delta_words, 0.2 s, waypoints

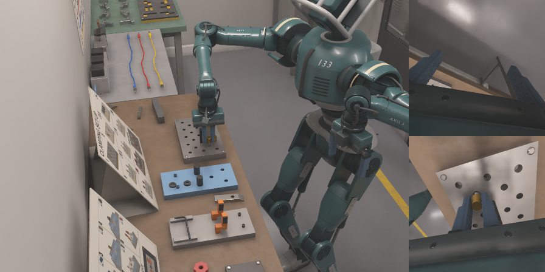R -18 1049 1450, 0 100 0, -99 0 -13, 17. L 378 882 1089, 0 100 0, 48 0 -87, 110. Base. Camera 1108, -2 58 81, 100 3 0

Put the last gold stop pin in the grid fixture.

R down 10 close 9 L right 0 B500500500
